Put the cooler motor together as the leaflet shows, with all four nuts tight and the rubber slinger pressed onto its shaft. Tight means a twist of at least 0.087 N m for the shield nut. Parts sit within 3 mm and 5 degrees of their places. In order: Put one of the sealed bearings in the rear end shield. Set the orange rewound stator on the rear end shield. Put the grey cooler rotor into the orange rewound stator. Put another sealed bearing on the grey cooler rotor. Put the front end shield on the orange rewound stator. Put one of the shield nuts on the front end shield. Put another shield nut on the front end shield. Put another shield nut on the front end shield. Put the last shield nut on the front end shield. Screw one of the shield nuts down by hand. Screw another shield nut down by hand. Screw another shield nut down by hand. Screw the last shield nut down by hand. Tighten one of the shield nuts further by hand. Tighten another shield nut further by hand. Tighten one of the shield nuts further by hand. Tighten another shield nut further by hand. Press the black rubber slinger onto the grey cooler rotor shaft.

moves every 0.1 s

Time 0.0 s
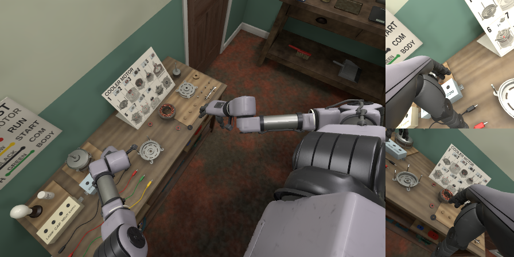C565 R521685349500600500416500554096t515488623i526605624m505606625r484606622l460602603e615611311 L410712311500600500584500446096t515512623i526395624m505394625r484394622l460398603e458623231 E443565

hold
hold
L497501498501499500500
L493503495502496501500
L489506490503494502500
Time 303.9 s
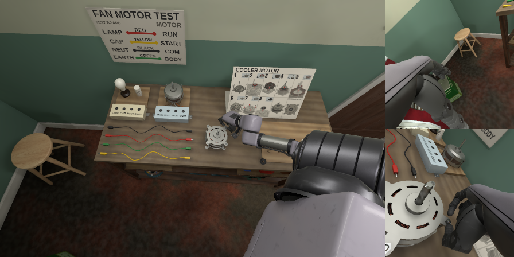C565 R547719357501600500434501575007t515531608i522562609m505543574r489540566l473538559e613628291 L424688164500600500591500458096t515512623i526395624m505394625r484394622l460398603e495607097 E443565

R500499501500468501500
R500499501499469500500
R500500501499469500500
R498499500499469500500
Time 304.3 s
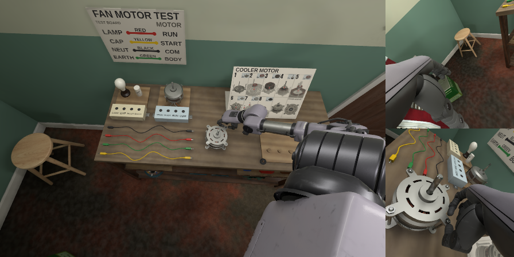C565 R547719357500600500407500538007t515531608i522562609m505543574r489540566l473538559e614621303 L424688164500600500591500458096t515512623i526395624m505394625r484394622l460398603e495607097 E443565

R498499499499468500500
R498499499499464499500
R498499499499457500500
R498498499499452500500
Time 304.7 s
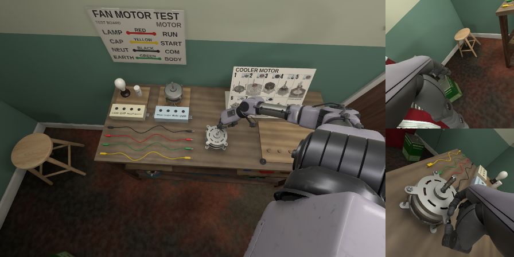C565 R546719357501600501401501485007t515531608i522562609m505543574r489540566l473538559e608619314 L424688164500600500591500458096t515512623i526395624m505394625r484394622l460398603e495607097 E443565

R498498499499446500500
R498499498498442500500
R499500497498441499500
R500500497499441498500
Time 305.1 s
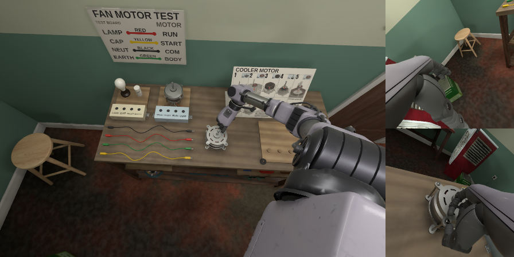C565 R545719356499600501443500418007t515531608i522562609m505543574r489540566l473538559e590628318 L424688164500600500591500458096t515512623i526395624m505394625r484394622l460398603e495607098 E443565

R501500497500440498500
R501500498500440498500
R501502498500441498500
R501502498499446498500t501502500i500499500
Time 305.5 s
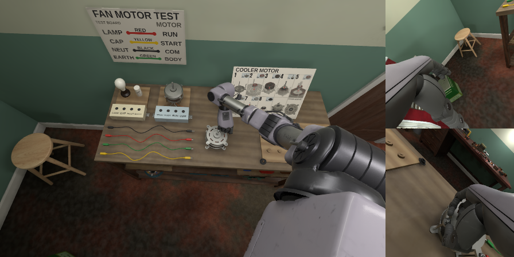C565 R546719356498600501527502404007t515531608i522562609m505543574r489540566l473538559e571638314 L424688164500600500591500458096t515512623i526395624m505394625r484394622l460398603e495607098 E443565

R500501498500467497500t501505500i500496500
hold
Ri500496500
Rt500499500i500496500
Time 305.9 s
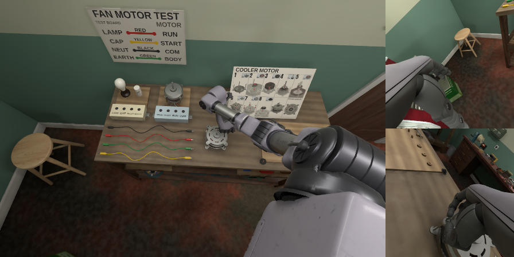C565 R546720355500600501554501416001t516535608i522558609m505543574r489540566l473538559e566641311 L424688164500600500591500458096t515512623i526395624m505394625r484394622l460398603e495607098 E443565

Rt500497500i500496500
Ri500496500
Rt499500500i500500501
Rt500504499i500498499m500500499
Rt501508497i500495496m500500497r500500497l500500498
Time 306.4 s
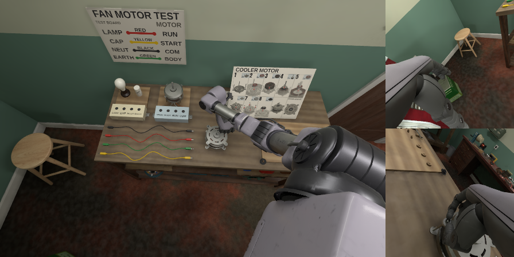C565 R546720355500600501553501416001t515534608i522555610m505543574r489540566l473538559e566641311 L424688164500600500591500458096t515512623i526395624m505394625r484394622l460398603e495607097 E443565

Rt501509496i499493495
Rt501505498i500496497m500500497r500500497l500500497
Rt501506498i500494497m500500497r500500497
Rm500500497l500500498
